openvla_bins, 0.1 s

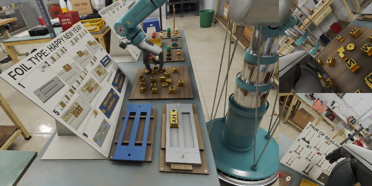R 85 -501 813, 13 82 56, -92 -12 38, 96, tips 15 -12 123, 21 106 124, 4 106 125. L 68 -105 769, 13 82 56, -98 3 19, 12, tips 16 -28 124, 15 -66 126, 6 -43 74. Base. Camera 379, -13 -82 -56

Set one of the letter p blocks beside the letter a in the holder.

128 128 128 128 128 128 255 128 128 128 128 128 128 128 128 128 128 128 128 128 128 128 32 128 128 128 128 128 128 128 128 128 128 128 128
